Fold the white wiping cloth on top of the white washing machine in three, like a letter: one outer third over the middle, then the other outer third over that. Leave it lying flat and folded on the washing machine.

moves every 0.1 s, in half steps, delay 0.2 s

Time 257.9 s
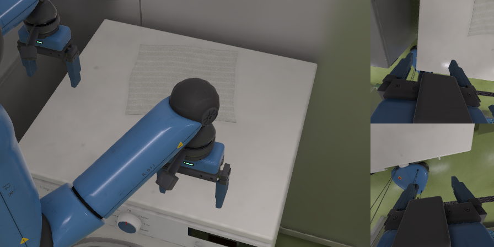C548 R507718397500600500595500468094e446684352 L434718474500600500595500468094e377671419

hold
R501500502 L502500499
R502498508502500499496 L504498501502500499496
R505496517506498498500 L509496502506498498500
R508496527508498498492 L515494500508498498496
R511494539510496497500 L519494501510498497500
R512492549512496499494 L525492501512496499494
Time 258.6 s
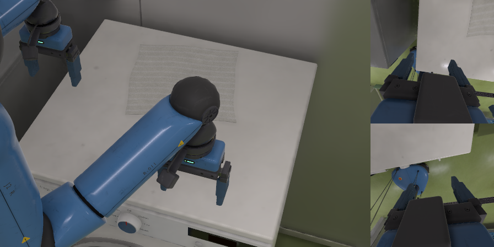C548 R508718399501600503595500469086e447684353 L435718475501600503595500469086e378671418

R514490556516496498500 L529490500516494498500
R520488565517494495492 L534488503517494495492
R521486573520494497500 L538488502517494495500
R522484577522494496493 L540486501520494497493
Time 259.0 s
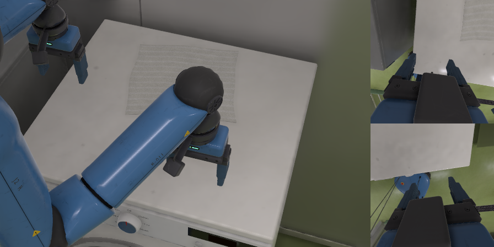C548 R511716411502599513596501472073e452684357 L441716475503599513596501472073e380671416

R523484581521494494500 L542486501522494496500
R522486585524492495493 L544486502523494493493
R521484588524492495500 L547484503523492493500
R521482588524492495492 L547482503524492495492
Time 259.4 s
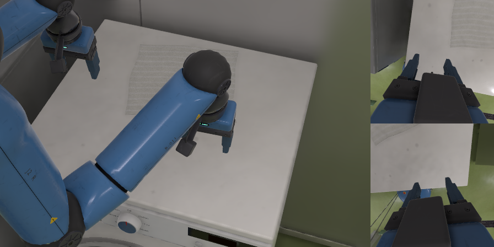C548 R515713426505597526597502476065e456683361 L449714475504596526597502476065e382670414

R518482586524494495500 L544484502524494495500
R519484582523494493494 L544486500521494494494
R520484578523494493500 L542484501521494494500
R518482572522494496496 L538484502520494497496
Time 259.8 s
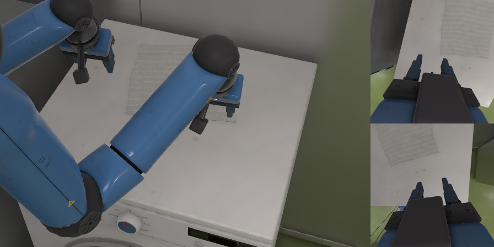C548 R520710445505590542598502482050e462681367 L459710476506590543598502482050e387669411

R516484564518494497500 L534486501518494497500
R514488558515494496497 L531488500515496496497
R512490549513496496500 L525490499513496496500
R508492537512498497500 L519490501512496497500
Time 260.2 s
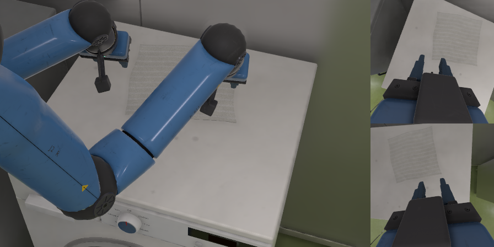C548 R524706463506582557599501488037e468678375 L469707476506582557599501488037e393666409

R507492525510498497500 L513494501508498498500
R504496515506498498500 L508496500504500499500
R502498508 L504498499502500499500
R501498504502500499503 L502498499502500499503
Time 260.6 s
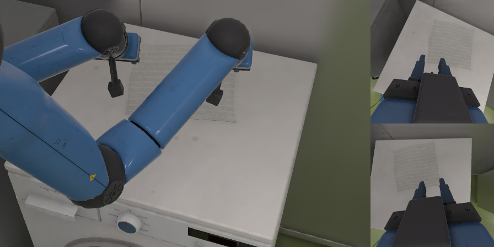C548 R526705471506577563600500490037e469677377 L473705477507577563599500490037e396664408

hold
hold
hold
R499500498500500500496 L500500500500500500503
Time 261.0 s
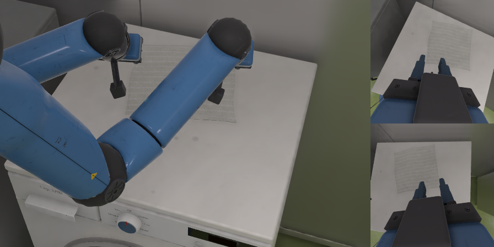C548 R526705472506576564600500490038e469677377 L473705477507576564599500490037e396664408

L500500500500500500496
hold
R500498500500500500506
L498500499500500500505
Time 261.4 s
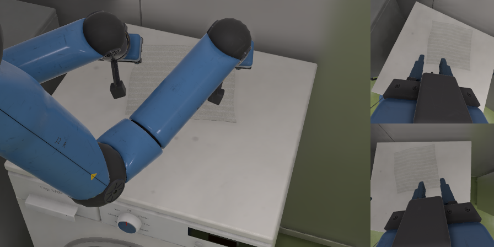C548 R526705472506576564600500490040e469677377 L473705477507576564599500490041e396664408

hold
R498500501 L500500500
R498504501 L500502500
R500514500e500514500 L500512500e502512501
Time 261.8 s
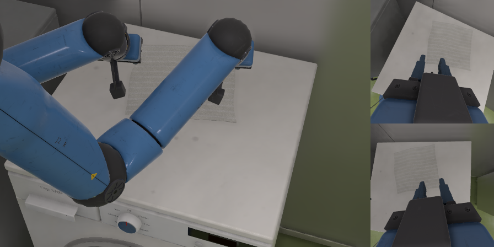C548 R526705472506576564600500490036e469677377 L473705477507576564599500490036e395664408

R500526500e501530502 L500526500e502528501
R500538500e500540500 L500538500e500538500
R500546500e500540500 L500548500e500540500
R500548500e499540498 L500550500e500540500
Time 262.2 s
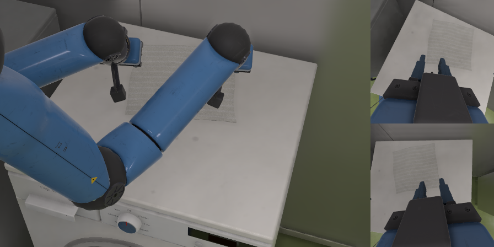C548 R526708472506577564600500490036e469680377 L473708477507576564599500490036e396667408

R500542500e500540500 L500542500e500538500
R499538498e500540500 L500536500e500538500
R499538498e500540500 L499536498e500540500
R499538498e500540500 L499538498e500540500
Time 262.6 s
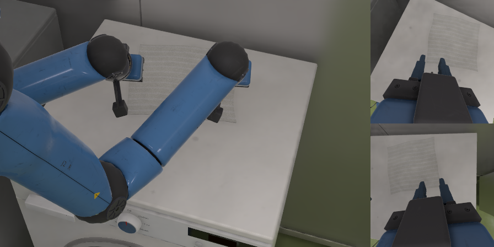C548 R526719472506576564600500490036e469691377 L473720477507576564599500490036e396678408

R500538500e501540502 L500540500e500538500
R500540500e501540502 L500540500e501538502
R500538500e501540502 L500536500e501540502
R500538500e501540502 L500538500e500540500
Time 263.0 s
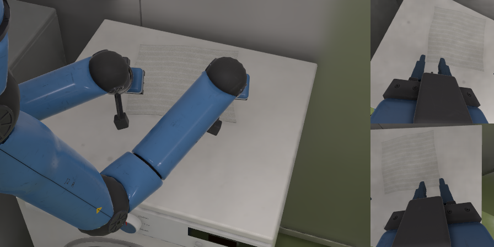C548 R526727472506576564600500490036e469698377 L473728477507576564599500490036e396685408

R500538500e501540502 L498540501e500540500
R500536500e501540502 L498536501e500540500
R498526501e502540501 L499526498e502540501
R500512500e502524501 L499514498e502524501
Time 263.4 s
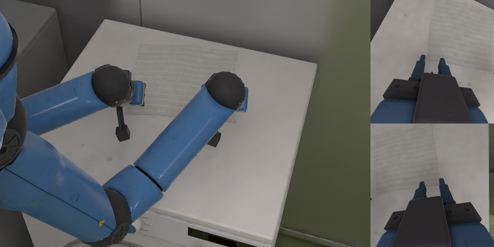C548 R526737472506577564600500490036e469709377 L473737477507576564599500490036e396696408

hold
hold
R498502499
L500500500
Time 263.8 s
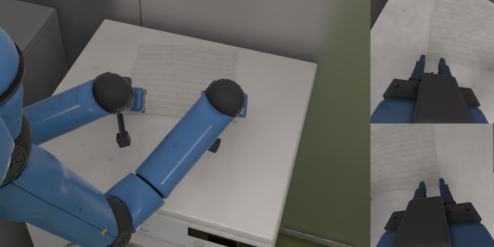C548 R526740472506576564600500490036e469712377 L473740477507576564599500490036e396699408

hold
L501502502
R501502502 L501504502
R501506504 L502506506
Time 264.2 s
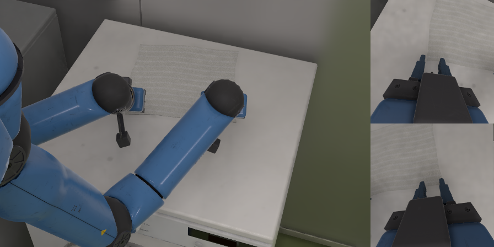C548 R526740472506576564600500490036e469712377 L473740477507576564599500490036e396699408

R502512508 L505510509
R505516509 L507514510
R505518511 L508518512
R505518511 L508518512
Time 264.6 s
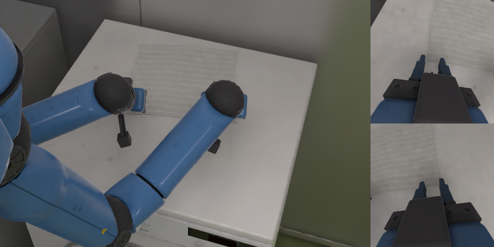C548 R527742473506576564600500490036e470712378 L474742478507576564599500490036e397698409

R505518511 L508518512
R503518512 L508516512
R505514509 L505516511
R504510507 L502512508
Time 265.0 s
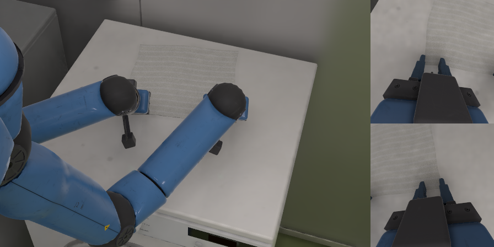C548 R528745475506577564600500490036e471711379 L475746481507576564599500490036e399696410

R504508505 L504506505
hold
R498502501
hold
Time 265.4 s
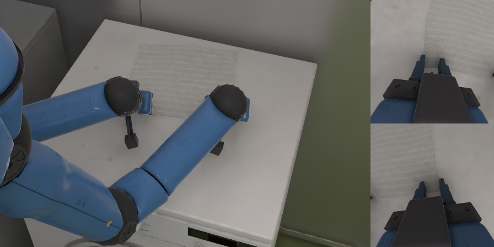C548 R529748477506576564600500490036e472710380 L477748483507576564599500490036e400694412

R500502500
hold
L500504500
R500504500
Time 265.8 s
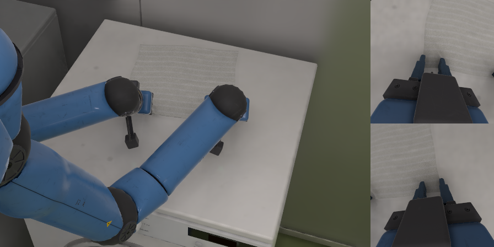C548 R529748477506576564600500490036e472710380 L477748483507576564599500490036e400694412

L500506500
R500506500 L500508500
hold
L500508500498500501500
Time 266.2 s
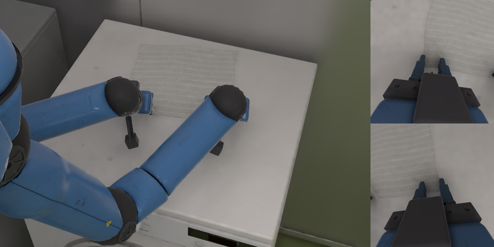C548 R529748477506576564600500490036e472710380 L477748483507576564599500490036e401694412

hold
hold
R500506500498500501494 L500508500498500501494
R498506501
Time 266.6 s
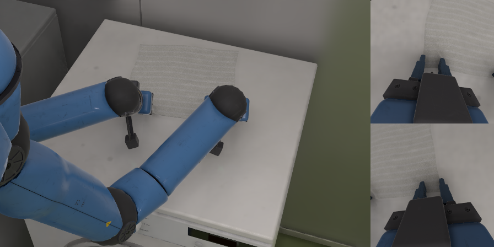C548 R529748477506576565600500490036e472710380 L477748483507576564599500490036e401694412

hold
hold
hold
hold
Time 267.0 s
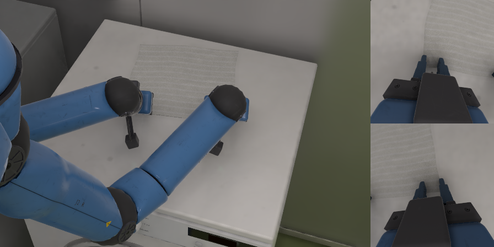C548 R528748477506576564600500490030e471710380 L477748483507576564599500490030e401693412

R500506500498500501497 L500508500498500501497
R498506501 L502508499
R498506501500500500495 L502508499500500500495
R496506501 L504508499
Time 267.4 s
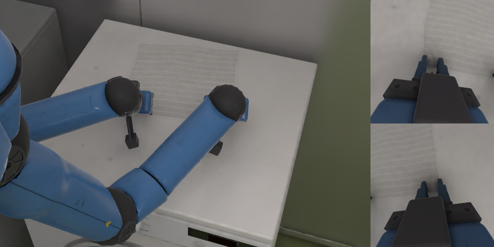C548 R528748477506576564600500490027e471710380 L477748483507576564599500490028e401693412

R498506501498500501496 L504508501498500501496
R496508501 L504508501
R499508502500500500496 L502508501498500501496
R496506501 L504508501
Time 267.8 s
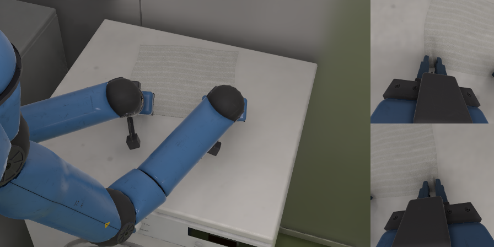C548 R527748477506576564600500490019e471711380 L478748482507576564599499490019e402693412

R496506501498500501496 L504508501498500501495
L506508500
R499506502500500500497 L504508501501500502497
R497506503 L504508499
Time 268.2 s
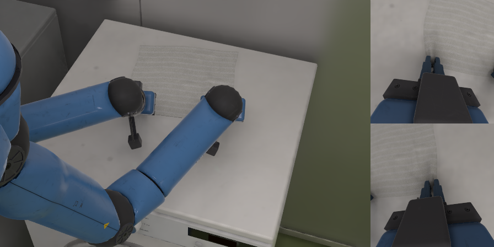C548 R526748477506576564600500490011e470711380 L478748482507576564599499490011e402692412

R496506501498500501497 L504508501498500501497
R494506502 L506508500
L504508501
hold
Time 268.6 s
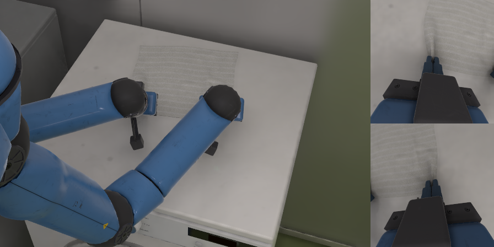C548 R526748477506576564600500490006e470711380 L479748482507576564599500490006e404690413

R498506501
hold
R496506501 L502508499
hold
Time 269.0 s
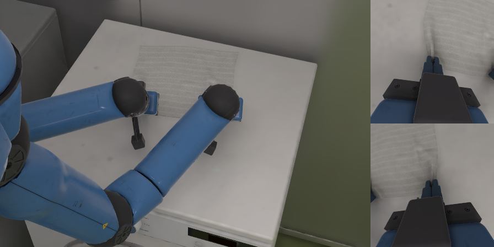C548 R525748477506576564600500490006e470711380 L480748482507576564600500490006e404690413

hold
hold
hold
R498500499 L500504500
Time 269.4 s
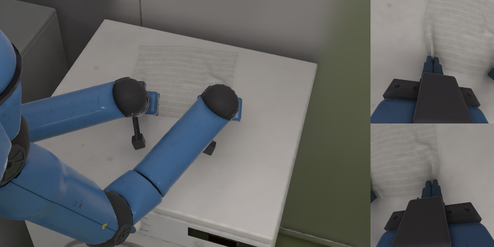C548 R525748477507576564600500490006e469711379 L480748482507576564600500490006e404690413

R497496497 L499498496
R496490495498500501500 L496494493496500501500
R495488491496500499500 L493490490
R492490486496500499500 L491490484496500499500
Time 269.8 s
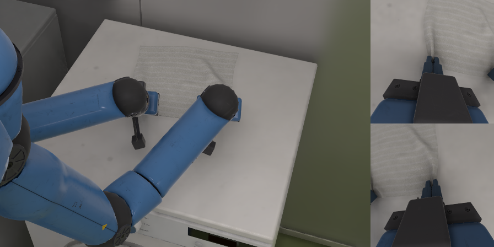C548 R524748477506577564600500490006e469712379 L480748482506577564599500490006e404691412

R489492482494500502500 L490496480494500500500
R488496479492500502500 L490496478494500500500
R487498475492500500500 L489496476492500500500
R486500473492500500500 L484498473490500503500
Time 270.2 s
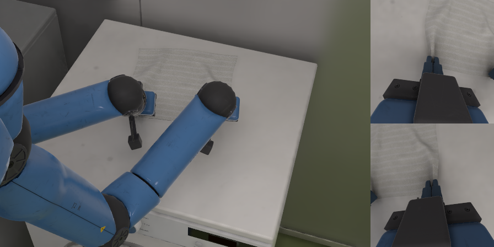C548 R522746473506580560600500490006e468712378 L478746478506579560600500490006e401694410

R486498471492500500500 L483498469490500503500
R483498468490500501500 L482498466490500501500
R482498466488500503500 L482498466490500501500
R480498464488500503500 L480498466490500501500
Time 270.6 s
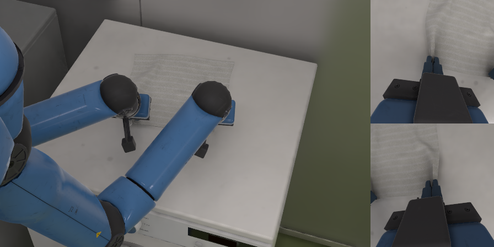C548 R520746468506583556600500490006e466713375 L475746473506583555599500490006e398697409

R481500462490500501500 L482498466488500501500
R481500462488500501500 L481500462488500501500
R481496462488500501500 L479498462488500501500
R481498462488500501500 L479498462488500503500
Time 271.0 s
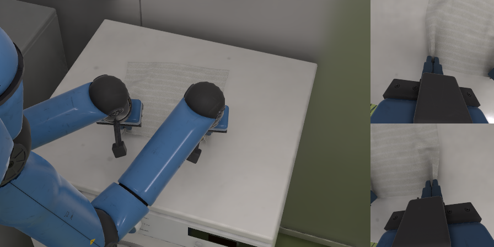C548 R516745460505587549600500490006e463715372 L471746465505587548599500490006e394701406

R481500464488500501500 L481496464488500501500
R481498464488500501500 L481498462488500501500
R481498464488500501500 L481498464490500501500
R482498466490500501500 L482498466490500503500
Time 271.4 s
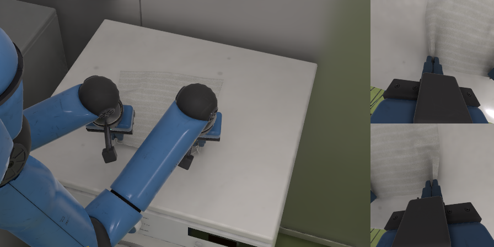C548 R511745450504592540599500490006e460716369 L466745455505592539599499490006e389704403

R483498468490500501500 L484498467490500503500
R484500471490500503500 L486498473492500500500
R487500475492500502500 L487500475492500500500
R489498476494500500500 L487500477492500502500
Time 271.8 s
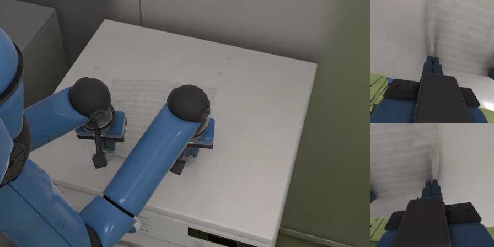C548 R507744444504594533599500490006e458717366 L463745449503594533599500490006e388706402

R490496480494500500500 L490498480494500502500
R491500484494500502500 L491500484494500500500
R492500488496500501500 L494500487
R495500491 L495500491496500501500
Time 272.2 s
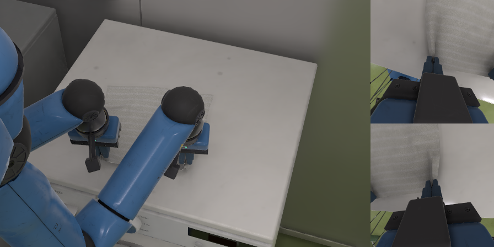C548 R505744438503596527599500490006e456718364 L460744443503596528599500490006e385708401

R496500495498498501500 L496498495
L499498498
hold
L500500500
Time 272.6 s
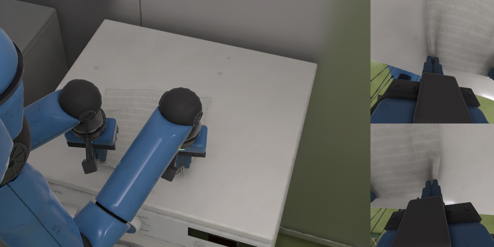C548 R504744436502597526600500491006e455718364 L459744441503597526599500490006e385708400

hold
R500498500
R501494502 L501494502
R501488504 L499488502
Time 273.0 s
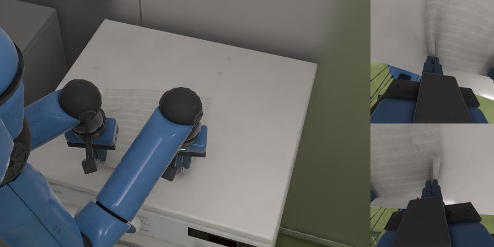C548 R504744436502597526600500491006e456718364 L459744441503597525599500490006e385708400

R502484506 L499484504
R502482506 L498484507
R500482508 L498482509
R501482510 L501482510
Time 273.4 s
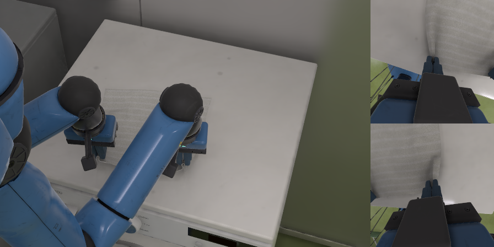C548 R504742437502597526600500491006e456717365 L459742442503597526599500490006e385708401

R504480513 L499482513
R504480515 L500480515
R503480518 L501478518
R502480520 L502480520
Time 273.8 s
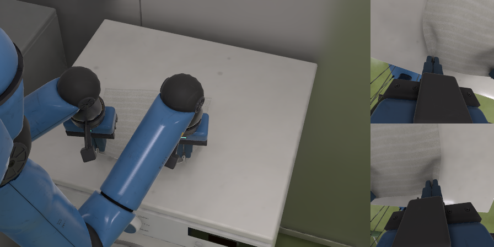C548 R505737440502597526600500491006e459716369 L459738445503597525599500490006e387706403

R500482523 L500484523
R501486525 L501486527
R501490527 L504488528
R502490529498502501500 L504492530498500501500
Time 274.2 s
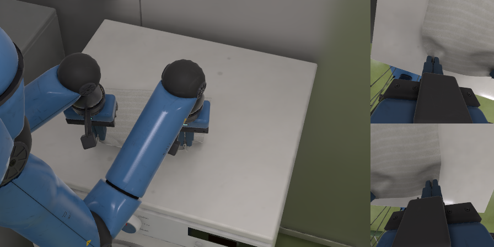C548 R505733445502597526600500491006e462715374 L459734450503597525599500490006e389704405

R502492531496502501500 L503494532496500501500
R503494532496500499500 L503494532496500501500
R502498531494500500500 L502498531494500500500
R502502531492500500500 L502502531492500500500
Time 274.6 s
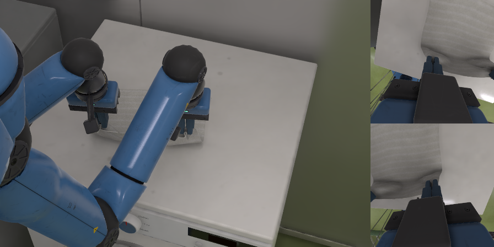C548 R505732451502597524599500490006e465712380 L460732456502597524599500490006e391701410

R502506531490500501500 L502506531490500501500
R502508531486500502500 L504510528487500499500
R504512530484500502500 L504512528484500500500
R504514528484500502500 L502512529482500503500
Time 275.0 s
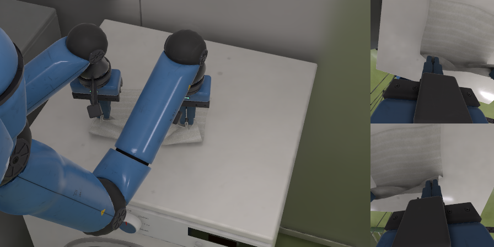C548 R506732457502598518600500490006e467710386 L460733462502598518599500490006e393699414

R503514526484500500500 L501514527484500502500
R503514524484500500500 L502516522484500500500
R502514520484500502500 L502516520484500500500
R501516518484500502500 L502516520484500500500
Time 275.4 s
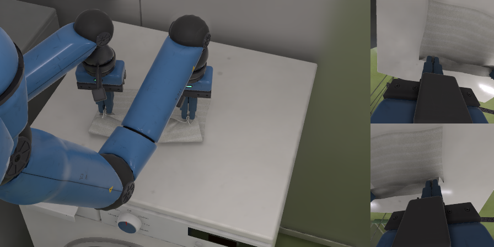C548 R507736464500600505600500490006e470704395 L461736469500600505599500490006e396693421

R500518516484500500500 L503516518484500500500
R502518516485500500500 L502514516486500502500
R502516514488500501500 L502514514486500502500
R503512510488500501500 L501514512485500500500
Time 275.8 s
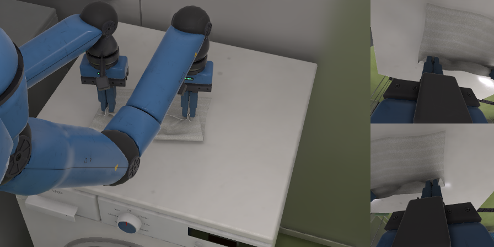C548 R507740468499600490600500490006e472696405 L462740473499600491600500490006e400684430

R502512508488500501500 L501512510487500499500
R500512506490500501500 L500510506492500500500
R499506504 L501506502496500501500
L500502500498500501500
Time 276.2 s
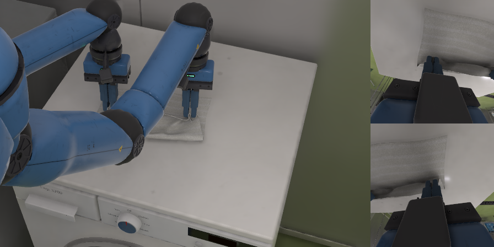C548 R508743471498598481600500490006e474691411 L462744476498598481599500490006e403675436

R499498498500500500500
hold
hold
hold
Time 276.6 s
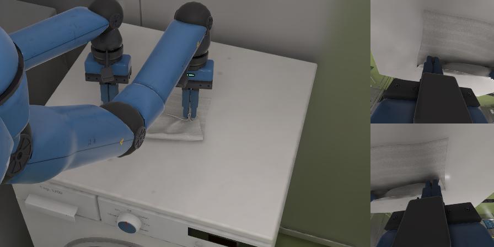C548 R508744471498598479600500490006e474690411 L462744476498598479600500490006e403673437

hold
hold
R501494496506500498500 L499496496
R500490492512500499500 L498490492
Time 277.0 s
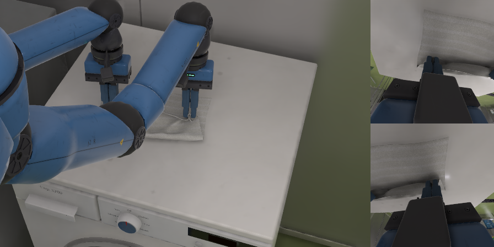C548 R508744471498598479600500490006e474690411 L462744476498598479600500490006e403674437

R499486490515500500500 L496486487502500499500
R499484488516500500500 L498484484504500499500
R498482484518500497500 L498484484504500501500
R497480482520500497500 L498484484506500500500
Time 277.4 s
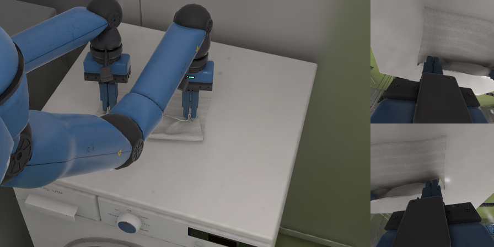C548 R508742470498599487600500491006e473695407 L462742475498598480600500490006e402677435

R497480480520500498500 L497484482
R497480480518500499500 L497482480504500499500
R498480480518500499500 L498480480506500498500
R500478479518500499500 L498480480
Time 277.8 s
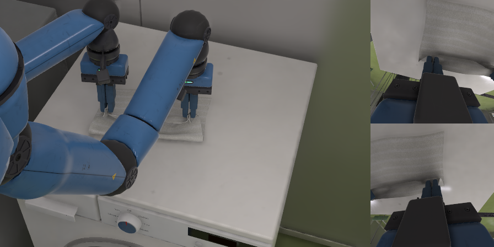C548 R507738466500600502600500491006e470702398 L461739471499599484600500490006e400684431

R498478478518500499500 L498478478504500501500
R498480478516500498500 L497478476504500501500
R498486478512500499500 L499486475504500501500
R498492478508500500500 L499494475504500499500
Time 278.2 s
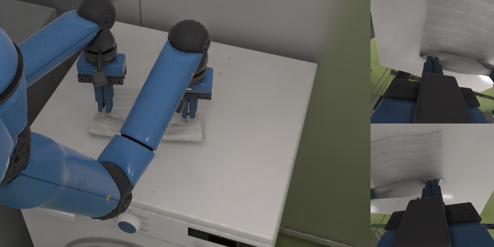C548 R507732461502598518600500491006e468709388 L461734466499599488600500490006e398689425

R497498476506502500500 L497500476504500499500
R497502476 L498502478506500500500
R497504480 L497506482
R498508484 L498508484504500499500
